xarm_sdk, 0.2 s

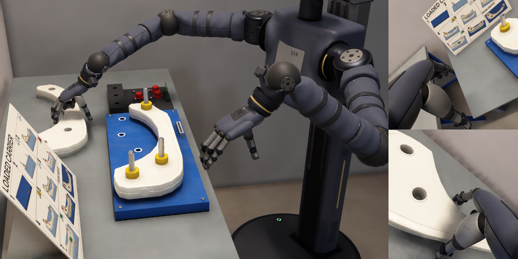R 693 -439 32, 0 0 -100, 93 -38 -1, 96, tips 15 -12 123, 24 106 124, 7 106 126, -10 40 66, -22 39 59. L 579 355 257, 0 0 -100, -94 35 0, 96, tips 15 12 123, 21 -106 124, 4 -106 125, -13 -107 122, -28 -104 102. Base. Camera 1198 1229 903, -45 -76 -47, -86 51 1
right.set_servo_cartesian([692.5, -439.4, 32.4, -179.7, -0.1, 67.8])
right.set_gripper_position(850)
right.move_thumb(15.2, -12.2, 123.0)
right.move_index(23.6, 105.7, 124.2)
right.move_middle(6.9, 106.5, 125.8)
right.move_ring(-9.9, 39.9, 65.9)
right.move_little(-21.6, 39.4, 59.0)
left.set_servo_cartesian([578.6, 355.0, 256.9, -179.9, 0.0, -110.3])
left.set_gripper_position(850)
left.move_thumb(15.0, 12.0, 123.1)
left.move_index(21.1, -105.7, 124.2)
left.move_middle(4.0, -106.2, 125.3)
left.move_ring(-12.5, -106.9, 121.5)
left.move_little(-28.1, -104.4, 102.2)
base.move(0.0, 0.0, 0.0)

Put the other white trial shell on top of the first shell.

right.set_servo_cartesian([692.7, -439.4, 18.2, -179.7, -0.1, 67.8])
right.move_thumb(15.3, -12.2, 123.2)
right.move_index(23.4, 105.5, 125.1)
right.move_middle(6.8, 106.7, 125.8)
right.move_ring(-9.9, 39.8, 65.9)
right.move_little(-21.5, 39.4, 58.8)
left.set_servo_cartesian([578.6, 355.1, 256.8, -179.9, 0.0, -110.3])
base.move(-0.1, 0.0, 0.0)
